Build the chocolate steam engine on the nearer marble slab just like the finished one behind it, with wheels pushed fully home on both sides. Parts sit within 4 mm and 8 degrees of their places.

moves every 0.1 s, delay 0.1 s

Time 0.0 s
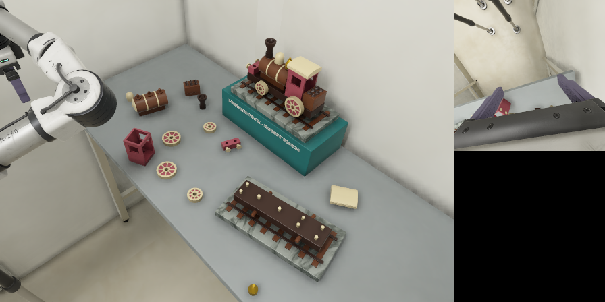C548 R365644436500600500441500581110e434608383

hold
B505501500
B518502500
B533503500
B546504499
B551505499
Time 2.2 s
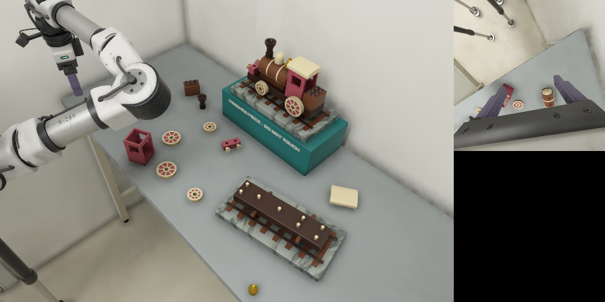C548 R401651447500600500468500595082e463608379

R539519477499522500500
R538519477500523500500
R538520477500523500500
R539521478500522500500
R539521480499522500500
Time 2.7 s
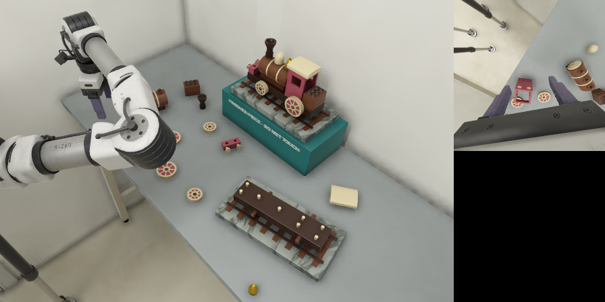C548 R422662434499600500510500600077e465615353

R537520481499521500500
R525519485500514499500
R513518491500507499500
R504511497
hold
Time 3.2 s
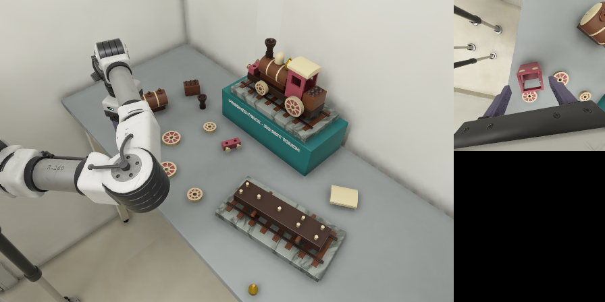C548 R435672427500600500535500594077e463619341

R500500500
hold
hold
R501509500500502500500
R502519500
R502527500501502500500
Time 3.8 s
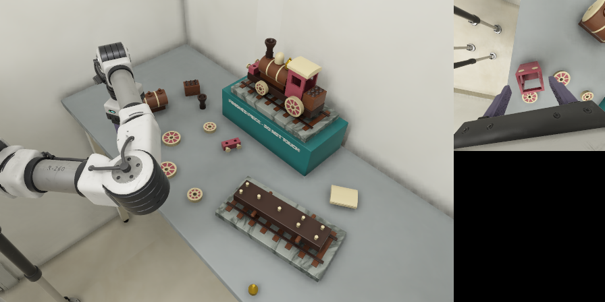C548 R436674427500600500536500593077e463620341

R501530501
R500529500500500500500
R501523500
R501513500
hold
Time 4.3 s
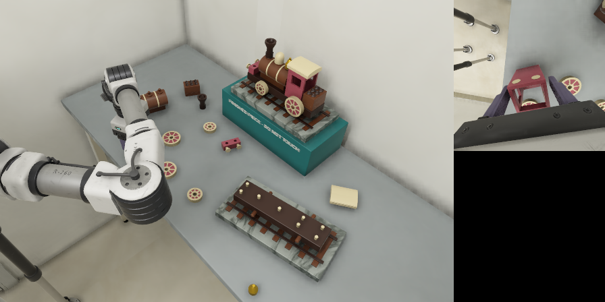C548 R436689427500600500538500593077e464627341

hold
R500500500500500500471
R500500500
hold
hold
hold
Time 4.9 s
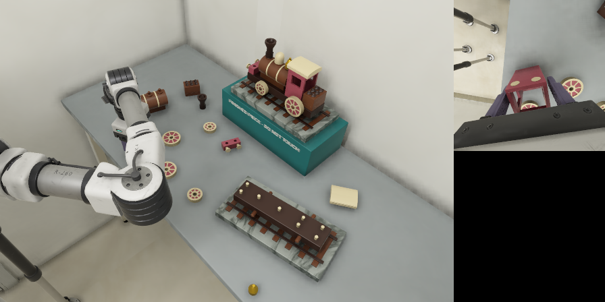C548 R436689427500600500538500593058e464627341

hold
hold
hold
R505483496
R513468491500501500500
R526468484500502500500
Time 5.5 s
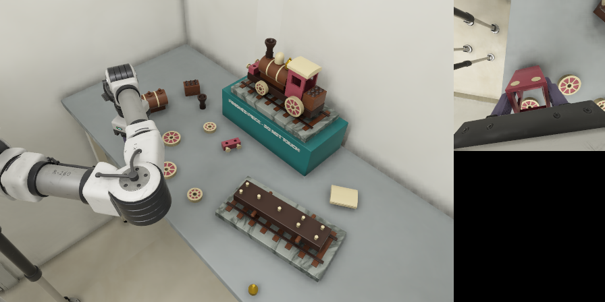C548 R439683425500600500538500592058e463624338

R538477477500503500500
R546481472500503500500
R547482470500503500500
R546482470499503500500
R545482471499503499500
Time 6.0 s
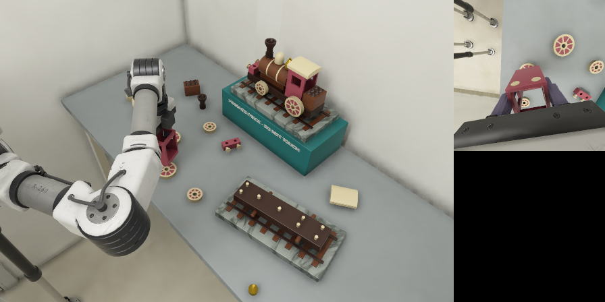C548 R462672411499600500543500590058e456621321

R546483472500503499500
R547484472500503499500
R547486472500504500500
R545488472500504500500
R544491471499503499500
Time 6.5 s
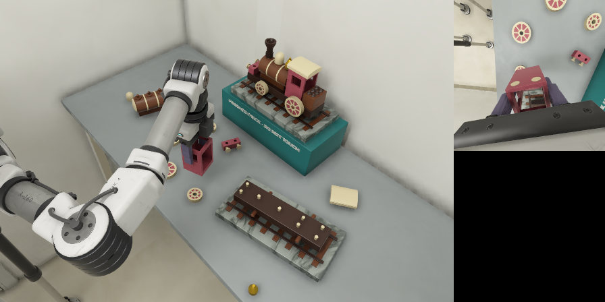C548 R487664396499600501549500587058e451620314

R544493472499503499500
R546496471500503499500
R548499469500503499500
R548501469500503500500
R548501471500503500500
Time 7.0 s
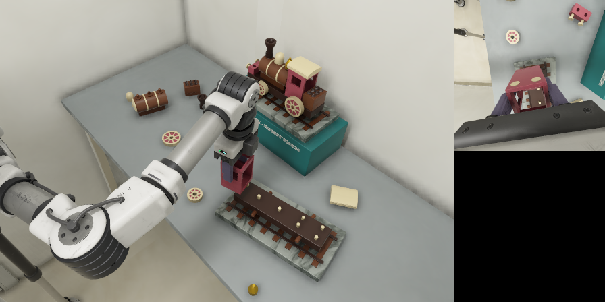C548 R509662381500600500553500585058e451620314

R547501471499503499500
R547500469499503499500
R547499470500503499500
R545500472500503499500
R534509479499503499500
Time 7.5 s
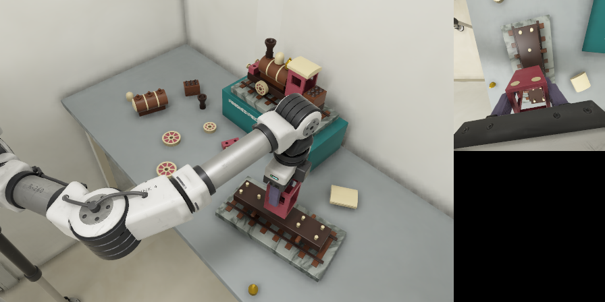C548 R534662365499600501558500582058e455620321

R521518488
R510515496
R504507500
hold
R500501501
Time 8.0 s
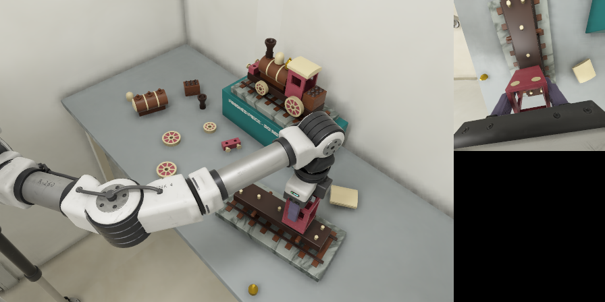C548 R542668360500600500559500580058e459622328

hold
hold
hold
R504501502
R508503504
R506503503
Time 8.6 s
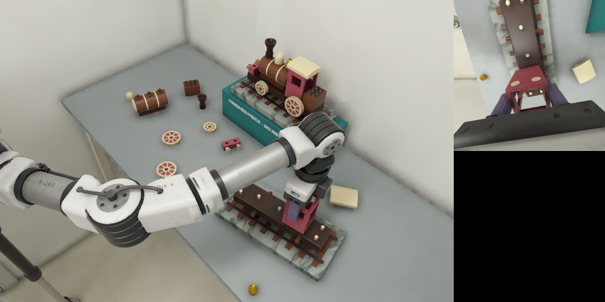C548 R543668360500600500559500581058e459622329

R502501501
hold
hold
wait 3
R500501499500501500500
R500504498501501499500
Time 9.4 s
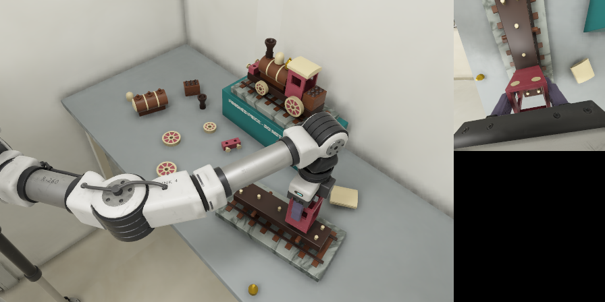C548 R545669361500600500559500580058e460623331

R500507499
R500508500500500500500
R500508501
R500507501
R500504500
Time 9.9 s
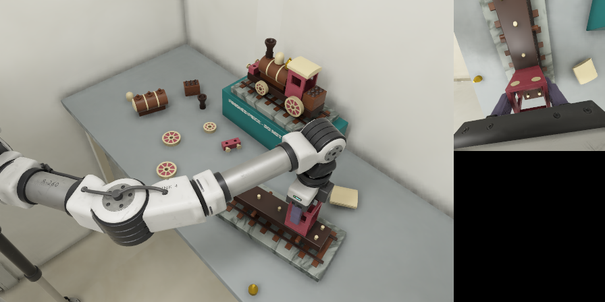C548 R545672361500600500560500580058e460625330

hold
hold
R500504500500500500514
R500504500500500500513
hold
hold
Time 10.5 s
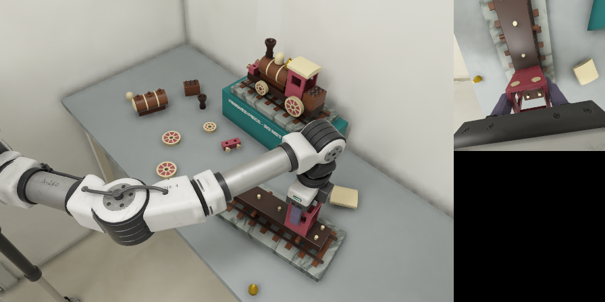C548 R545674361500600500560500580071e460625330

hold
R500499500
hold
hold
R500484501
R499468501
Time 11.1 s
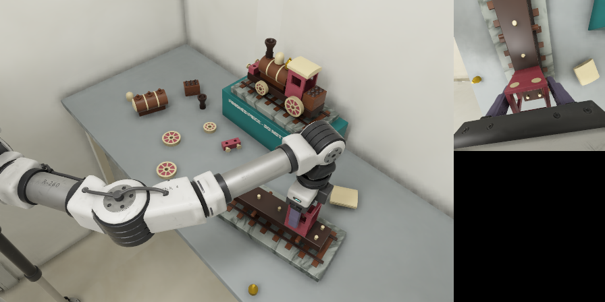C548 R545674361500600500560500580071e460625330

R495461503501502501500
R489467506503504503490
R474488513506509507500
R460509518509514510500
R452520520511517512500
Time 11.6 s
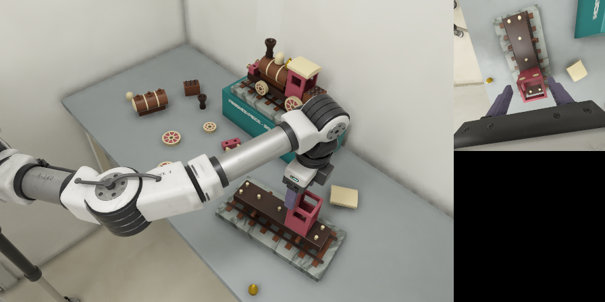C548 R539659364496600505565499576071e459619329

R450522522513517512500
R451522523514517511500
R453521523514517510500
R453521524515517509500e475541468
R452522525516517508500
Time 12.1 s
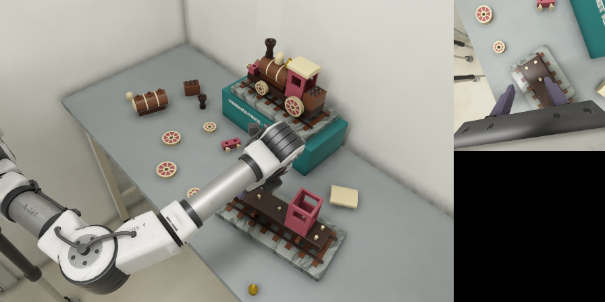C548 R514670376483594530586499552061e449633310

R452522524516517507500
R453520524516517507500
R454520524516517506500
R457521522516516504500
R468520516512512502500
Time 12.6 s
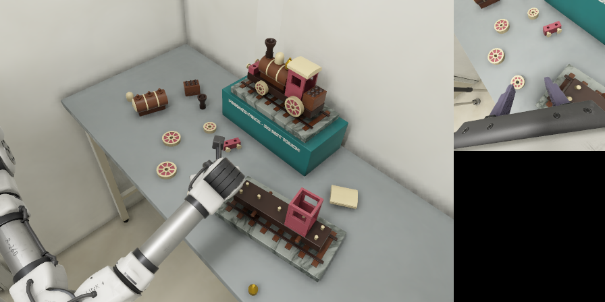C548 R486682389488577562598500519061e426661293

R481518510507507501500
R492512505503503501500
hold
hold
R500500500
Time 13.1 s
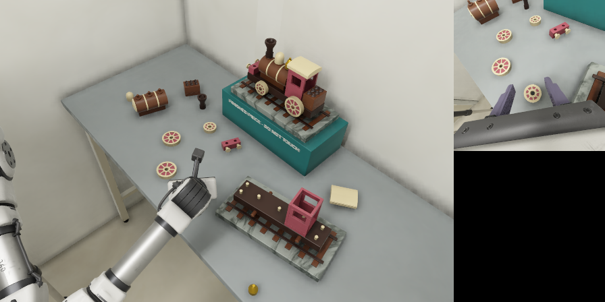C548 R479688393493571570600500510061e419668292

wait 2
R500510497501500500500
R501520495
R501523496
R500519499
R499512500
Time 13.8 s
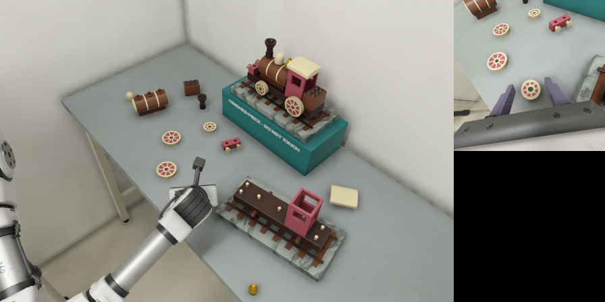C548 R480696392493570571599500510061e416673293

hold
hold
R500500500500500500471
hold
hold
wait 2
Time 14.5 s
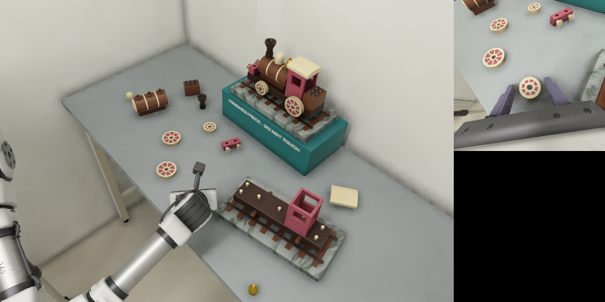C548 R479698392493570571600500510048e416673293

hold
hold
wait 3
R500494500491500499500
R500489499483500498500
R500490500477499498500
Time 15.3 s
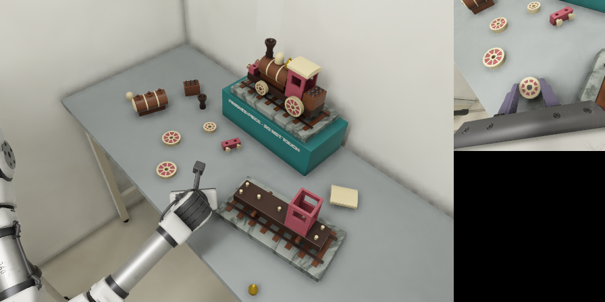C548 R479696392494576564599500510040e421666292

R500494500475500498500
R499496501474500497500
R499498500474500497500
R499498499474500497500
R499499499474500498500
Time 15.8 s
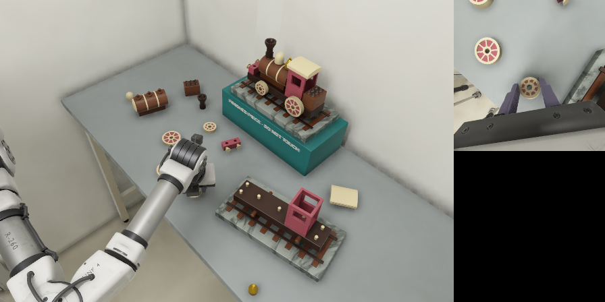C548 R479694392498597523599500510040e440641300

R499499500474500498500
R500499500474500497500
R501499499474500497500
R501500499474500498500e526469548
R500501499474499498500e522462554
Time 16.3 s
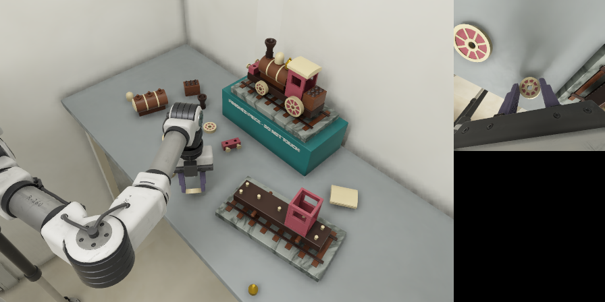C548 R479693391502598480600500510040e454627316

R500501499474499498500e518462559
R501501499475500497500
R501502499477500497500e512487553
R499505500482500498500e508491543
R499505500489500499500e504495530
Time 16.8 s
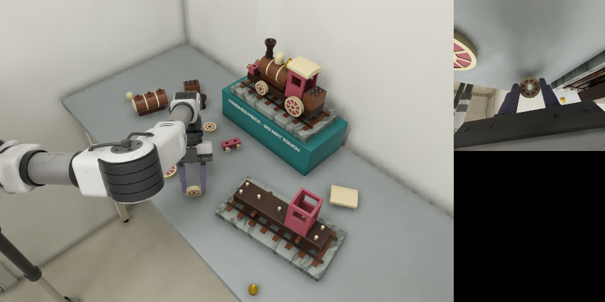C548 R479695391506576435599501510040e464611350

R499504500495500499500
hold
hold
R500500500
R500500500500500500515
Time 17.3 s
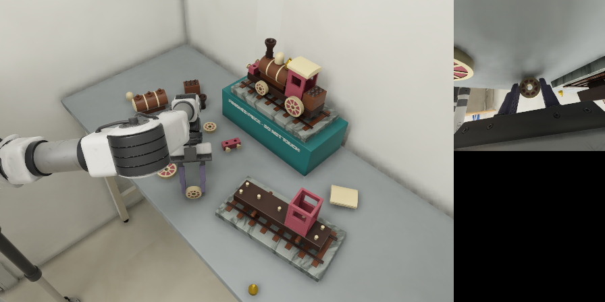C548 R479696391507571430599500510040e464611353

R500500500500500500514
hold
hold
hold
hold
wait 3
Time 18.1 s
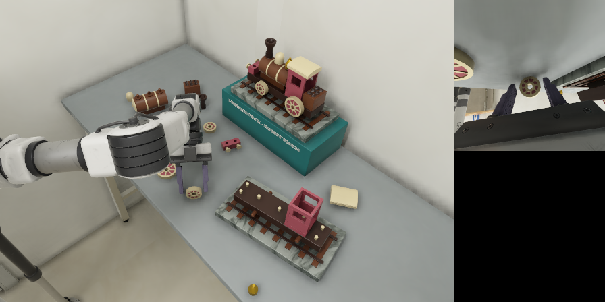C548 R479696391507571430599500510054e464611353

hold
R500501500507500501500
R499502500515500502500
R499501499520500502500
R499501499522500502500
R500501500523500502500
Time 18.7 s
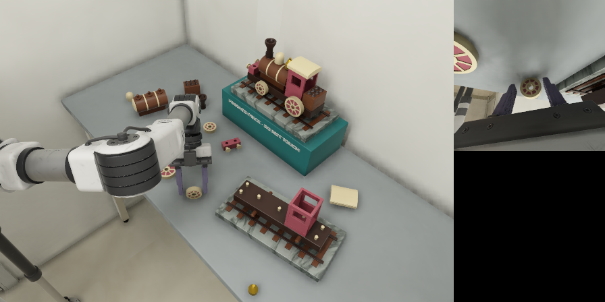C548 R479696391505585448599500510054e462609343

R499501500523500503500
R500500500523500503500
R501499501523500502500
R500499501521500502500
R500499500517500502478
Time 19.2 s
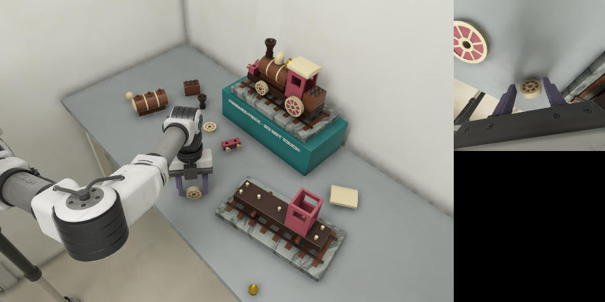C548 R478696391501600491599500511054e450615314

R501499500510501501500
hold
hold
hold
hold
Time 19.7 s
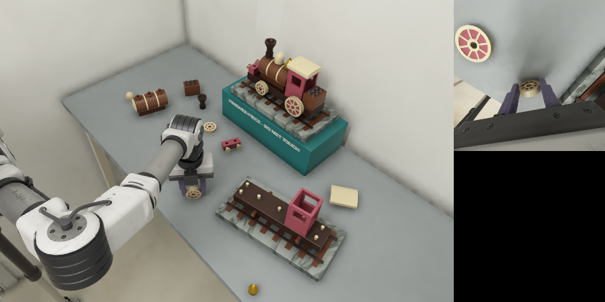C548 R479696391500600500600500510040e447617309

hold
R500500499500500500491
hold
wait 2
R500486501
R501469501500501500500
